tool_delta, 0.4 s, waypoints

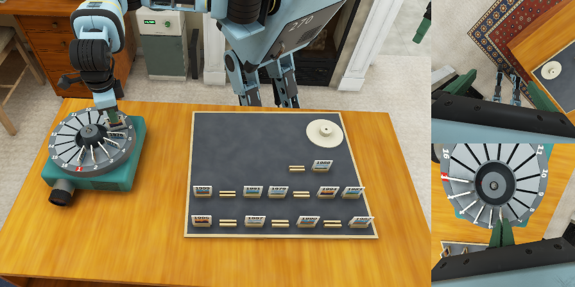R -279 662 592, -1 100 1, -32 -1 95, 2. L 605 534 802, 0 100 0, -83 0 -56, 110. Base. Camera 818, 0 80 60, 100 0 0

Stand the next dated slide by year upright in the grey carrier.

R498499505500500500498 L500500500 B500500500
